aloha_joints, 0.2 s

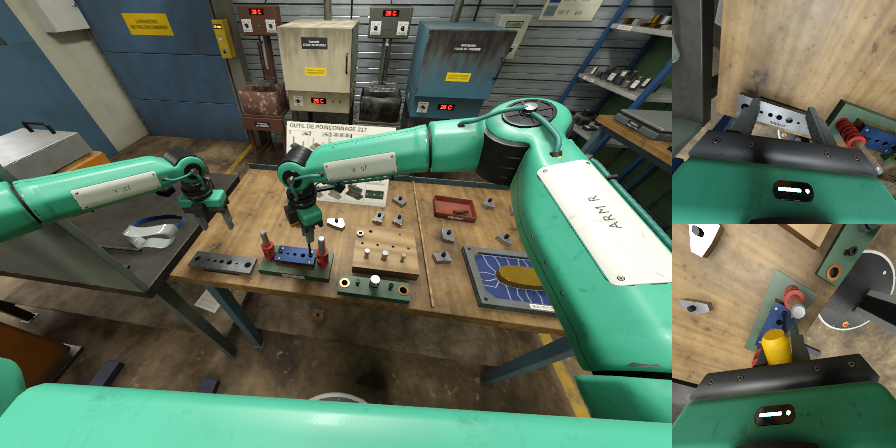R joints 102 2 -107 88 -77 74 -41, 537 103 153, -1 -1 -100, -85 -53 1, 19. L joints 93 61 -102 96 -89 80 -140, 596 395 114, -1 -1 -100, 8 -100 1, 68. Torso joints 683. Base. Head 3 46. Camera 136 6 615, 69 3 -72, 5 -100 0
[1.619, 1.058, -1.786, 1.677, -1.560, 1.395, -2.446, 0.62, 1.779, 0.042, -1.873, 1.531, -1.338, 1.298, -0.709, 0.17, 0.683, 0.000, 0.000, 0.000, 0.051, 0.798]

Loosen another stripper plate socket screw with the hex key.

[1.620, 1.058, -1.786, 1.677, -1.559, 1.396, -2.446, 0.62, 1.750, 0.054, -1.839, 1.534, -1.369, 1.317, -1.201, 0.10, 0.683, 0.000, 0.000, 0.000, 0.053, 0.798]
